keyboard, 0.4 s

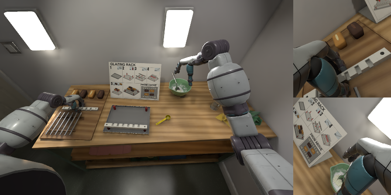R 239 445 599, 0 100 0, -43 0 90, 119, tips 21 -14 152, 30 130 154, 6 130 155. L -521 697 539, 0 100 0, -3 0 -100, 29, tips 21 -32 154, 34 -81 155, 9 -81 154. Base. Camera 726, 0 73 68, 100 0 0

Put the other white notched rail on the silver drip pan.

L> x22 thumb 0 -5 0 index 0 6 0 middle 0 6 0
